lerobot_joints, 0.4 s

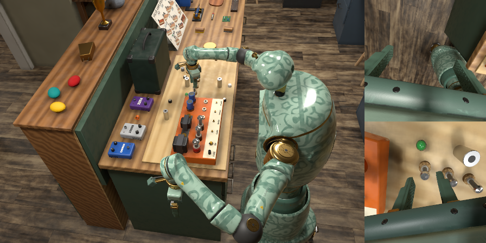R joints 65 59 -44 89 117 -129 -142, 524 -425 893, 0 0 -100, 48 -88 1, 40. L joints 112 74 -81 108 151 -137 87, 440 400 1043, 0 0 -100, 0 -100 0, 110. Torso joints 256. Base. Camera 245 950 2079, 18 -66 -73, -98 -18 -8
{"right_j1.pos": 65.4, "right_j2.pos": 58.6, "right_j3.pos": -44.2, "right_j4.pos": 88.5, "right_j5.pos": 117.5, "right_j6.pos": -129.1, "right_j7.pos": -142.1, "right_grip.pos": 36, "left_j1.pos": 112.3, "left_j2.pos": 74.2, "left_j3.pos": -81.2, "left_j4.pos": 107.8, "left_j5.pos": 151.3, "left_j6.pos": -137.4, "left_j7.pos": 87.4, "left_grip.pos": 100, "t1.pos": 255.9, "forward.pos": 0.0, "left.pos": 0.0, "turn_left.pos": 0.0}

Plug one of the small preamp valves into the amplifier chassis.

{"right_j1.pos": 60.4, "right_j2.pos": 57.7, "right_j3.pos": -42.6, "right_j4.pos": 87.8, "right_j5.pos": 111.7, "right_j6.pos": -123.9, "right_j7.pos": -146.3, "right_grip.pos": 36, "left_j1.pos": 112.3, "left_j2.pos": 74.2, "left_j3.pos": -81.2, "left_j4.pos": 107.8, "left_j5.pos": 151.3, "left_j6.pos": -137.4, "left_j7.pos": 87.4, "left_grip.pos": 100, "t1.pos": 255.8, "forward.pos": 0.0, "left.pos": 0.1, "turn_left.pos": 0.0}
